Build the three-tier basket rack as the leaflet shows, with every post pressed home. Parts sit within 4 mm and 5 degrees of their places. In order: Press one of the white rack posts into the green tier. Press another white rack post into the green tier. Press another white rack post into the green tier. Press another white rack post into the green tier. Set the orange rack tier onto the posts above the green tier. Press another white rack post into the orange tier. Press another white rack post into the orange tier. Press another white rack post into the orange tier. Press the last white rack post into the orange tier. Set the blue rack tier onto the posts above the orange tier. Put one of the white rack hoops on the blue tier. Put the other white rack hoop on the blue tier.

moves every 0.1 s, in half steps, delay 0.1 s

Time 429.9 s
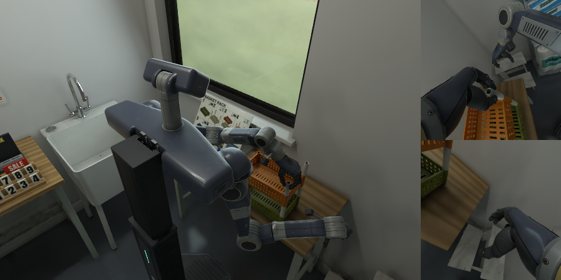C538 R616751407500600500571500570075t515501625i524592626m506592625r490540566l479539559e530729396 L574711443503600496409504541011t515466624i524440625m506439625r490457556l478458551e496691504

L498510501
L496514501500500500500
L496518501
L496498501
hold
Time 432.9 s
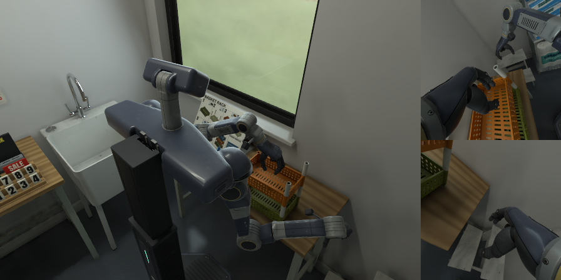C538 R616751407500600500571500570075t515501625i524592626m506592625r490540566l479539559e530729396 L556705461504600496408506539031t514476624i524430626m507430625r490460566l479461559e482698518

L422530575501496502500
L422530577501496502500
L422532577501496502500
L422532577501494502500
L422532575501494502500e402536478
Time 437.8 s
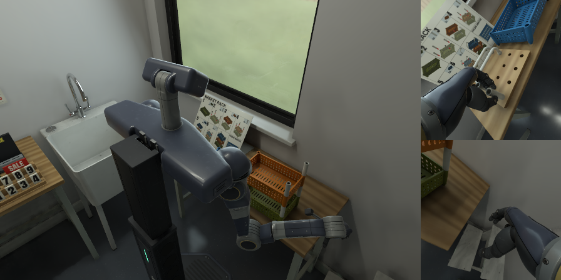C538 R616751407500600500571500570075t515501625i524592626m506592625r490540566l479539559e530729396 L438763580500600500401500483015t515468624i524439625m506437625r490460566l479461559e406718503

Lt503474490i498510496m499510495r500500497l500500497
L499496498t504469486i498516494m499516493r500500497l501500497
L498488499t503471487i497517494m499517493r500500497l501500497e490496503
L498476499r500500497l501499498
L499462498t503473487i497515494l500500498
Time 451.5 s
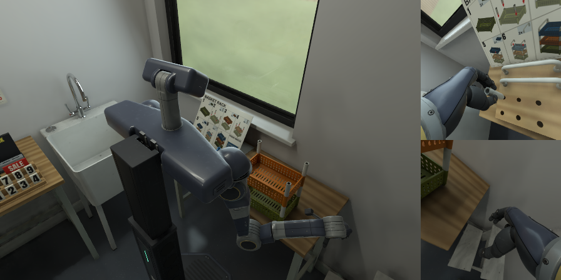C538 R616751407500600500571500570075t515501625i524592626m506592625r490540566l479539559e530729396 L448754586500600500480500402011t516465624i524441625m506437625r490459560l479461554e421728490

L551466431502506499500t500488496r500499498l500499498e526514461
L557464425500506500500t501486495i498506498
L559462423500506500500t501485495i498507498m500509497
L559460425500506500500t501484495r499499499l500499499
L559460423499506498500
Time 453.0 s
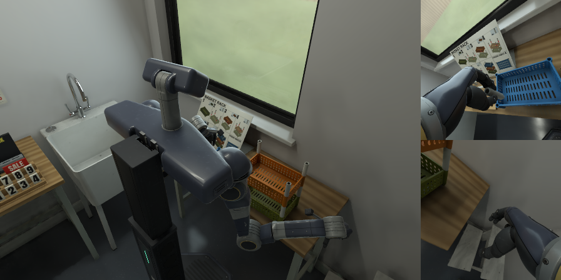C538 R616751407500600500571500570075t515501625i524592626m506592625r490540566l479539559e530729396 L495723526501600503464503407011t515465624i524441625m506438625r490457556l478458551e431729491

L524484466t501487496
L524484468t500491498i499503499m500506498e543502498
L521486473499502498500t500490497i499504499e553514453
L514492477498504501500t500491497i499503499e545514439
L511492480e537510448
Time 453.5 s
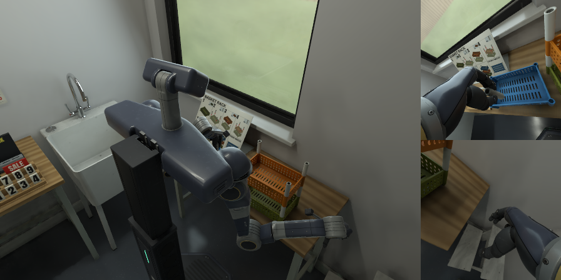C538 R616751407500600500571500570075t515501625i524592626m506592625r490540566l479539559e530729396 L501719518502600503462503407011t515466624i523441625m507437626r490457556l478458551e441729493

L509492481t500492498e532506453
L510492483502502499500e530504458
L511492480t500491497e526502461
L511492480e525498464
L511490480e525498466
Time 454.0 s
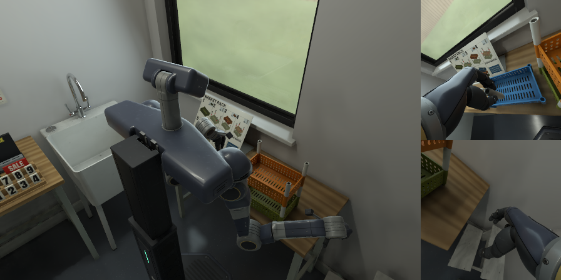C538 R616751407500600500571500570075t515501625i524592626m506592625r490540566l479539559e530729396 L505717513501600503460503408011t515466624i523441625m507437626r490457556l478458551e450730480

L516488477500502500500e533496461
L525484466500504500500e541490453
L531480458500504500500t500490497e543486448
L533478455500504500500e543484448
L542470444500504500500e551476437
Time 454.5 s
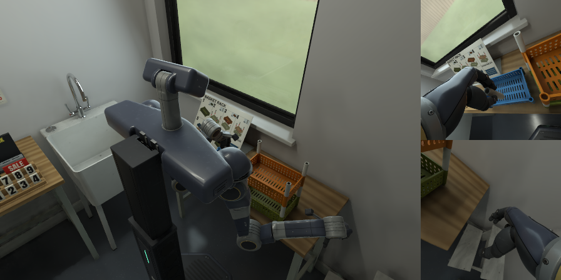C538 R616751407500600500571500570075t515501625i524592626m506592625r490540566l479539559e530729396 L512713504501600503458503409011t515465624i523441625m507437626r490457556l478458551e459728468

L553462431502506499500e557466429
L551464431502506499500e545464431
L543472440499506498500m499507497e527466436
L532484453499504498500t501489497i499504499e514472448
L524492468e505482461
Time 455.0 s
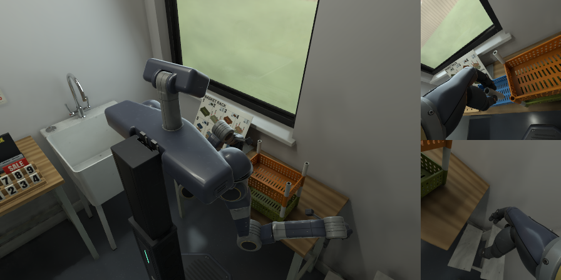C538 R616751406500600500571500570075t515501625i524592626m506592625r490540566l479539559e530729396 L525705487502600503454504411011t515465624i523441625m506438625r490457556l478458551e471720450

L513496482500502500500e502488472
L504498491e499492482
Le497496490
L498500501
hold
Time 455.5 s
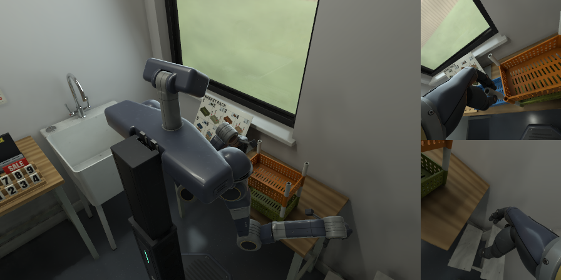C538 R616751407500600500571500570075t515501625i524592626m506592625r490540566l479539559e530729396 L528704483501600503453504412011t515465624i523441625m506438625r490457556l478458551e471716443

Lt500491497i500503499
hold
hold
L496498499
L494498502
Lt500489497i499504499
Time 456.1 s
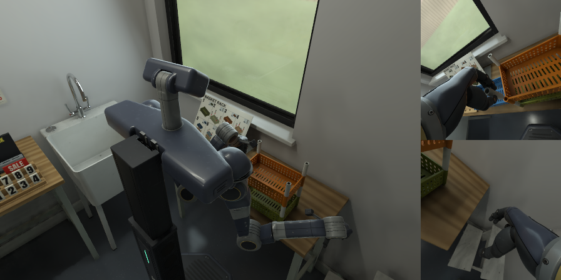C538 R616751406500600500571500570075t515501625i524592626m506592625r490540566l479539559e530729396 L528704483501600503453504412011t515465624i524441625m506438625r490457556l478458551e471716443

hold
hold
L498502499
L498506499
L498510499e491502492
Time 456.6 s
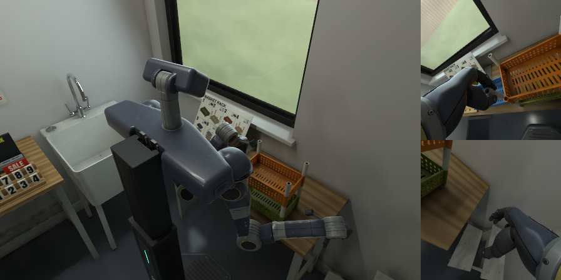C538 R616751406500600500571500570075t515501625i524592626m506592625r490540566l479539559e530729396 L528705483501600503453504412011t515465624i523441625m506438625r490457556l478458551e471716443

L498510499e492500488
L498510499t500490497i499503499e493500492
L498510499501500502500e492500494
L498510501
L498510501t500491497
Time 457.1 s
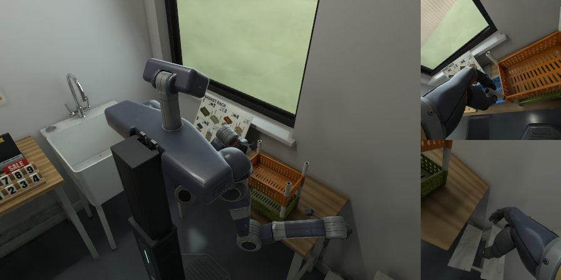C538 R616751406500600500571500570075t515501625i524592626m506592625r490540566l479539559e530729396 L528708483500600504453503412011t515465624i523441625m506438625r490457556l478458551e469717442

L496510501
L496510499
L498510499
L498512501t501489497
L496510501t501488496i500504498m500507497
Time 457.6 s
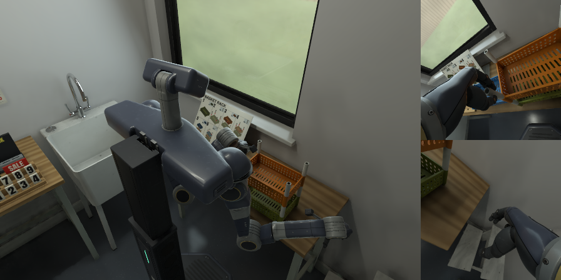C538 R616751406500600500571500570075t515501625i524592626m506592625r490540566l479539559e530729396 L528711483500600504453503412011t515465624i523441625m506438625r490457556l478458551e466719443

L496510501
L496510501
L498512501t501487496i499505499m500508497
L498516501t501485495i498506498m500509496
L496498501t501483494m500510496
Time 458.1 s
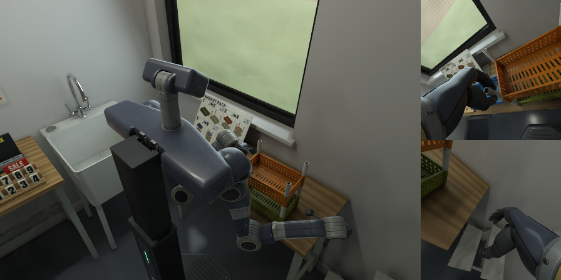C538 R616751406500600500571500570075t515501625i524592626m506592625r490540566l479539559e530729396 L528713483501600504453504412010t515465624i524441625m506438625r490457556l478458551e465720444

hold
hold
hold
hold
hold
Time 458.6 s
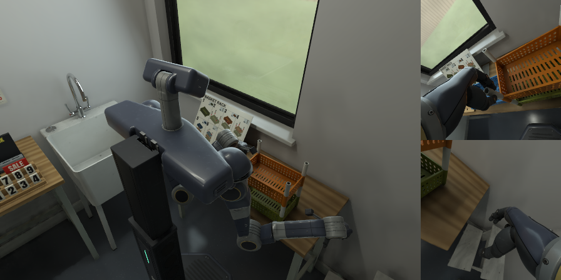C538 R616751407500600500571500570075t515501625i524592626m506592625r490540566l479539559e530729396 L528713483500600504453503412010t515465624i523441625m506438625r490457556l478458551e465720444

L498500501t500491497i500504499m500506498
Lt500499500i500501500m500501500
Lt500501500i500499500m500499500
Lt500503500i499497500m500497500
Lt500503500i500496500m500496500
Lt500508500i500492500m500493500r500501502l500501501
Lt500516500i500483500m500485500r500501504l500501504
Lt500523500i500477500m500479500l501502506
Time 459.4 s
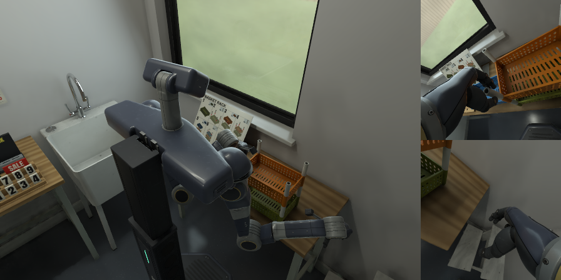C538 R616751407500600500571500570075t515501625i524592626m506592625r490540566l479539559e530729396 L528713483500600504453503412023t515471624i523435625m506431625r490458557l478459551e465720444

Lt500525500i500476500m500478500r500501506l500501504
Lm500486500
Lr500500504l500500502
Lr500500502
Lr500500502
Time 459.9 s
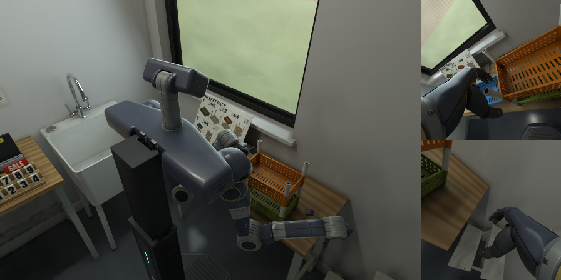C538 R616751406500600500571500570075t515501625i524592626m506592625r490540566l479539559e530729396 L528713483500600504453503412075t515498624i523408625m506408626r490459564l478460557e465720444

Ll500500502
L496494499
L496482499r500501501l501500501
L498466501l501501501
L498450501e535466469
L494452514500502500500e534462465
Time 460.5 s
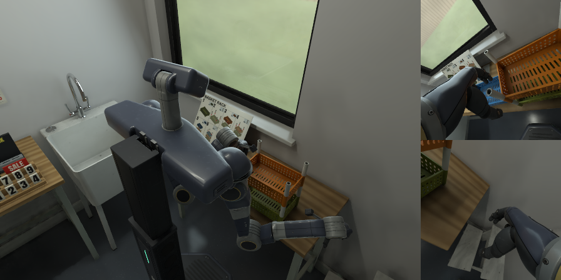C538 R616751407500600500571500570075t515501625i524592626m506592625r490540566l479539559e530729396 L528709483500600504453503412076t515499624i523408625m506408626r490460566l479460559e468718442

L484472544498506501500e525472478
L477508565498510501500e508494498
L476546569500510500500e481524520
L477570565500508500500
L478576561499508498500
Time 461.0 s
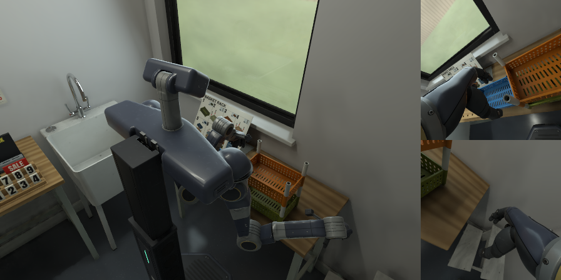C538 R616751406500600500571500570075t515501625i524592626m506592625r490540566l479539559e530729396 L525707495500600502447502415076t515499624i523408625m506407626r490460566l479461560e471714439

L479576558499508498500
L479576556500508500500
L477576557500508500500
L477574557498508501500
L476574555498508499500
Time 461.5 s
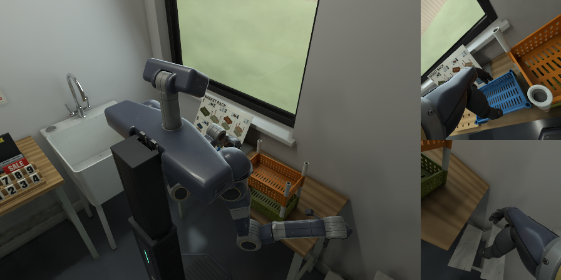C538 R616751406500600500571500570075t515501625i524592626m506592625r490540566l479539559e530729396 L520729511500600502441501420076t515499624i523408625m506407626r490460566l479461560e456726453

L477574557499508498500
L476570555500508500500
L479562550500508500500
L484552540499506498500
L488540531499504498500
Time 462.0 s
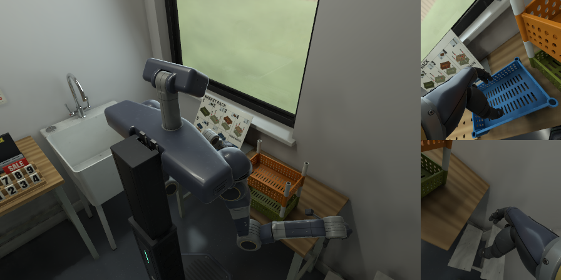C538 R616751407500600500571500570075t515501625i524592626m506592625r490540566l479539559e530729396 L514748527499600500434500425076t515499624i523408625m506407626r490460566l479461560e441731465

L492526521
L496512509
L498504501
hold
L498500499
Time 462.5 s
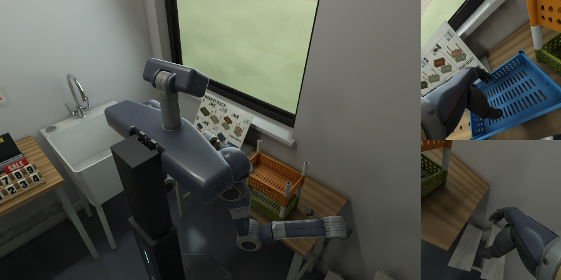C538 R616751407500600500571500570075t515501625i524592626m506592625r490540566l479539559e530729396 L513755531500600500433500426076t515499624i523408625m506407626r490460566l479461560e438731467

hold
hold
L508506498500502500500t500506500i500493500m500493499
L518516497t500511500i500491501m500489500
L520532498501502502500
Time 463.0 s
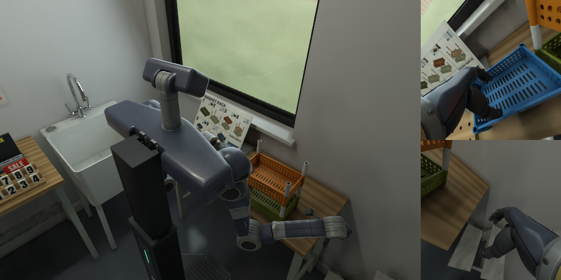C538 R616751407500600500571500570075t515501625i524592626m506592625r490540566l479539559e530729396 L513756531500600500433500426078t515500624i523407625m506406625r490460566l479461560e438731467

L516546499i500496500
L508548500i500498500
L499550498
L499552502501500498500t504488505
L497548505m500499499
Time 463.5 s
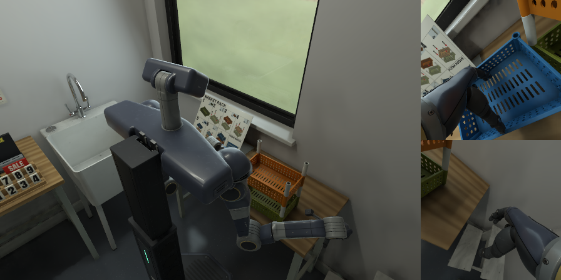C538 R616751406500600500571500570075t515501625i524592626m506592625r490540566l479539559e530729396 L517764530498600499432498427096t511525617i523398626m506397626r490460566l479461560e441731465

L498538509t505476511i500501501m500501500r500500499l500500499
Lt505471512i500504501m500503500r500500497l500500497
L498536507t505470512i500505501m500503500l501500497
Lt505471512i500503501m501502500r500500497
Lt505470512i500502500m501503500r500500497l501499497
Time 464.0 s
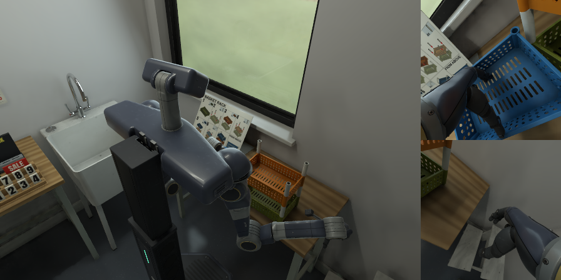C538 R616751406500600500571500570075t515501625i524592626m506592625r490540566l479539559e530729396 L517766530497600496432495427096t510529614i523402626m506402626r490460564l479461557e444731464

L498528509t505458513i500509501m500508500
L499522511t505446513i499516502m500515500r500500497
L501514512t505444512i499516502m500514499r500500497l500500498
L504508515t505447511i500510500l500500498
L505508517t505455509i500502499m500500499r500499498
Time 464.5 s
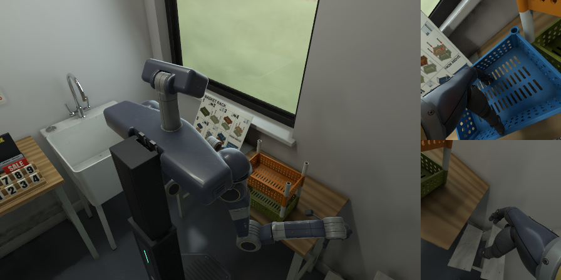C538 R616751406500600500571500570075t515501625i524592626m506592625r490540566l479539559e530729396 L517765529496600495432494427093t510523618i523415628m506416625r490460560l479460554e445730463

L499502502500500500500t506484505i501483497m500483501r500500505l500501504
L498512499t507487503m500483501l500501505
Lt507496499
Lt508493500r500500502
L496514499t508490501r500500502l500500502
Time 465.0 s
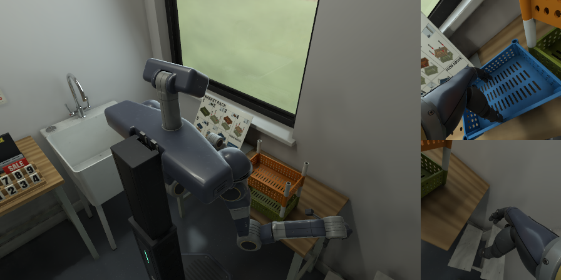C538 R616751407500600500571500570075t515501625i524592626m506592625r490540566l479539559e530729396 L518762530494600493432490428089t511508623i523404626m506404626r490460563l479461557e451729462

Lt509491501
L504512501507498494500
L513508502510498491500r500499501
L518510505513498488500t509492502
L516518506513498488500
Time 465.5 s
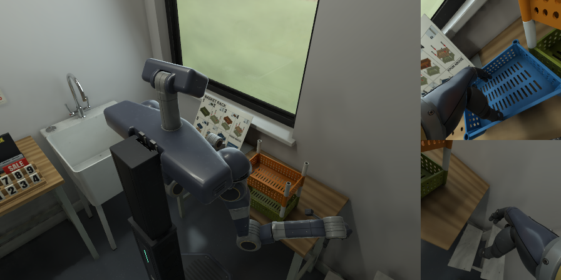C538 R616751406500600500571500570075t515501625i524592626m506592625r490540566l479539559e530729396 L518761530496600495432494427088t514505624i524402625m506402626r490460566l479461559e449730462

L510532505512498490500
L505550503t508488502
L501564502t509484503
L501574502t510480504
L502574506t511473506
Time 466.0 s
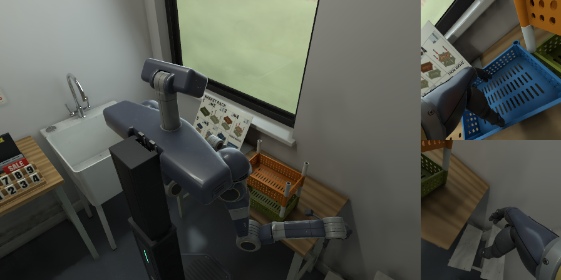C538 R616751406500600501571499570075t515501625i524592626m506592625r490540566l479539559e530729396 L521762530499600498431498428096t512519620i524402625m506402626r490460566l479461559e449730462

L501562512t514464508
Lt516457510
Lt517452511
Lt518449510m500497499
Lt518448511
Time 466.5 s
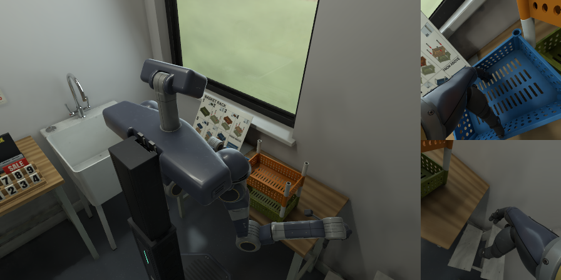C538 R615751406500600501571499570075t515501625i524592626m506592625r490540566l479539559e530729396 L521766530499600494433495426096t509529614i524402625m507404626r490460566l479461559e449730462

Lt520449512i500498500m499492498
L501542510t521448513i500496500m499490498
L501534510t521446513m499490498
L501528510t521448512m499491499
L501520510t511469511i500501500m500497500
L503512512t504477509i500504501m500503501r500500499l500499499
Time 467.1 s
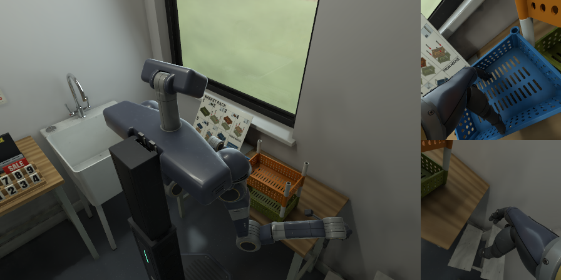C538 R616751406500600500571499570075t515501625i524592626m506592625r490540566l479539559e530729396 L520765530497600495432494427096t513525617i524397625m506398625r490460566l479461559e449730462

L505508509t501475509i500506502m500508501r500500497l501499498
L502502508t500471509i500508502m500510501l501500497
L500496508t501472509i500506501m500506500r500500497l501500497e466504512
L496494507t502478507i500502500m500502500r499500497
L495490506507500494500t502492503i500492498m500492499r499500502l499500503
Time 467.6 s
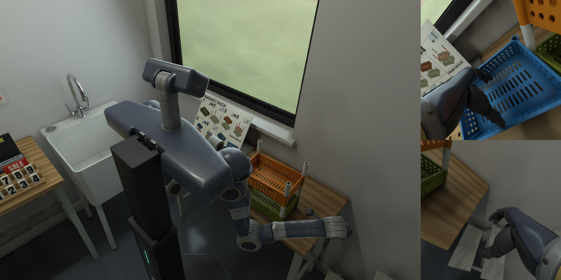C538 R616751406500600500571500570075t515501625i524592626m506592625r490540566l479539559e530729396 L521762531499600499432499427094t513515622i524406627m506406626r491460563l479461556e447730462

L499488502i500491498r500500502
L502480499t501503499r500501503
L504476499r500500502l501500501
L508482498t500502500
L508488500
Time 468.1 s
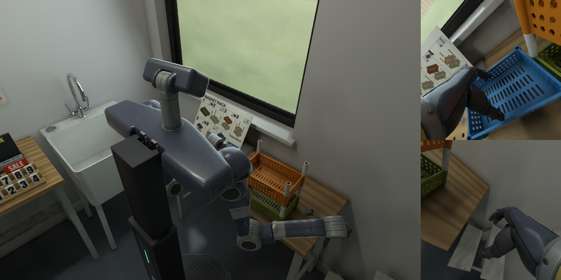C538 R616751407500600500571500570075t515501625i524592626m506592625r490540566l479539559e530729396 L521758531501600501432502427094t515507625i524398625m506398625r490460565l478461559e447730462

L506494500
hold
L498500501
hold
hold
L503516503499498502500t500501500i500499500m500499500
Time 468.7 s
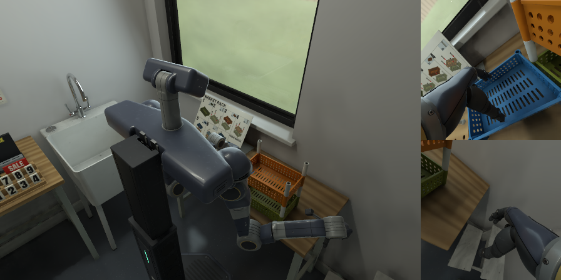C538 R616751407500600500571500570075t515501625i524592626m506592625r490540566l479539559e530729396 L523756531502600502432502427095t515509624i524398625m506398625r490460566l479461559e450729461

L510534507497496503500
L509550508m500499500
L499558504
L494548502e486502502
L496532501e496500499
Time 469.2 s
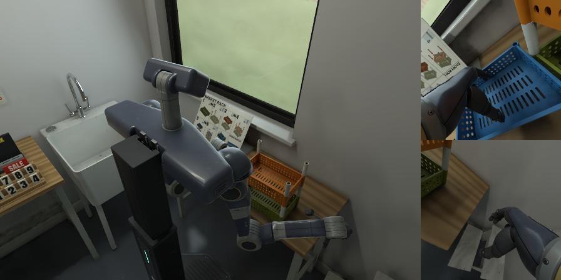C538 R616751407500600500571500570075t515501625i524592626m506592625r490540566l479539559e530729396 L525767532500600500433500426096t515509624i524397625m506397625r490460566l479461559e451729461

L498516501
hold
hold
Lt499506498i498491496m498491499
Lt498515493i499493497m498485496
Lt498516493m498486496
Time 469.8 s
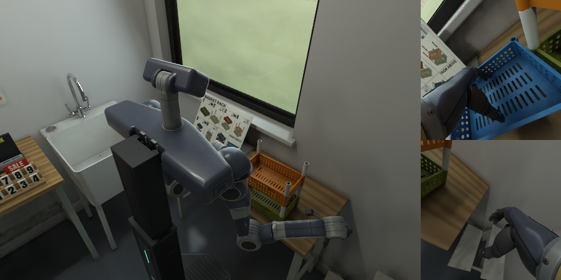C538 R616751407500600500571500570075t515501625i524592626m506592625r490540566l479539559e530729396 L525770533500600500433500426096t515510624i523396625m506396625r490460566l479461559e450729461

L498500499i501493497m499489497
Lt500506497i501493497
Lt500505498m500492498
Lt501505498i500494497m500490497
Lt501506497i500494497m500487495
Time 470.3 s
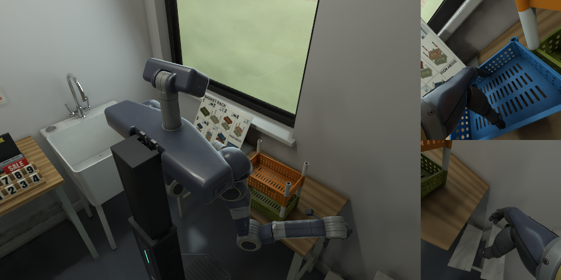C538 R616751406500600500571500570075t515501625i524592626m506592625r490540566l479539559e530729396 L525770532500600500433500426096t513521619i523390622m504383623r490460566l479461559e450729461

Lt501509495i500494497m500485493
Lt501510495i500494497m500485493
Lt502511494i500494497m500485492
hold
L498496501
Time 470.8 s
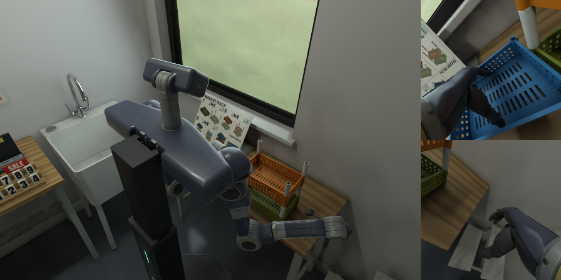C538 R616751407500600500571500570075t515501625i524592626m506592625r490540566l479539559e530729396 L525771532500600500433500426096t513519620i523386621m504378622r490460566l479461559e450729461

L498490501
L499482498
L499474498
L499472498
L499480498
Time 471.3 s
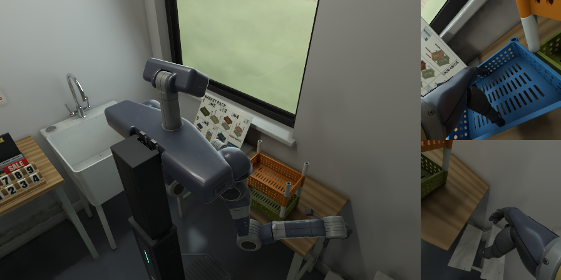C538 R616751407500600500571500570075t515501625i524592626m506592625r490540566l479539559e530729396 L525767532500600500433500426096t513517621i523381618m505377622r490460566l479461559e450729461

hold
L498498501
hold
hold
L492494500498500499500
L484490503496500495500
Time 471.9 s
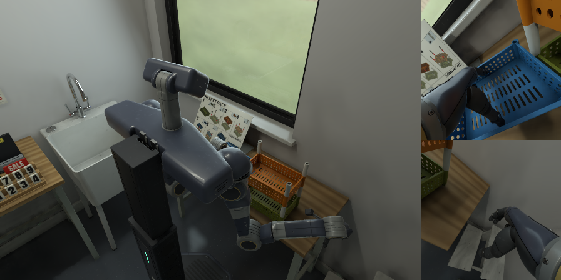C538 R616751407500600500571500570075t515501625i524592626m506592625r490540566l479539559e530729396 L525765532500600500433500426096t513517621i523381618m505376621r490460566l479461559e452729461

L476482509493500490500
L466476512490500488500
L459464516491500492500
L456456519494500495500
L459460518
